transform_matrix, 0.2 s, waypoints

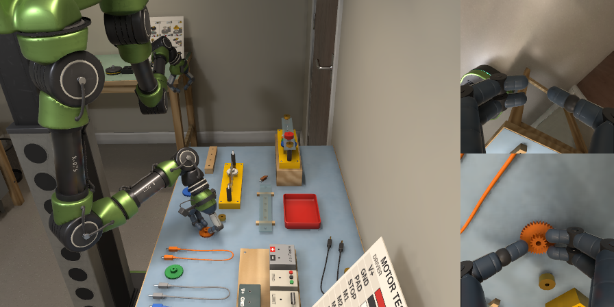R 312 -68 11, 0 -1 -100, -77 64 -1, 20, tips 0 -19 129, 12 18 130, -12 18 131. L 100 759 141, 0 0 -100, 85 53 0, 22, tips 0 20 130, 12 -19 130, -12 -19 131. Base. Camera 499 -1005 851, -9 85 -51, 100 7 -5
right matrix: -0.641 -0.768 0.003 0.312 -0.768 0.641 -0.008 -0.068 0.004 -0.008 -1.000 0.011; gripper: 0.020; thumb: 0.000 -0.019 0.129; index: 0.012 0.018 0.130; middle: -0.012 0.018 0.131
left matrix: -0.528 0.849 0.001 0.100 0.849 0.528 -0.003 0.759 -0.003 -0.001 -1.000 0.141; gripper: 0.022; thumb: 0.000 0.020 0.130; index: 0.012 -0.019 0.130; middle: -0.012 -0.019 0.131
base: 0.000 0.000 0.000

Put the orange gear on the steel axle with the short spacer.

right matrix: -0.641 -0.767 0.003 0.311 -0.767 0.641 -0.007 -0.068 0.003 -0.007 -1.000 0.008; index: 0.012 0.017 0.130
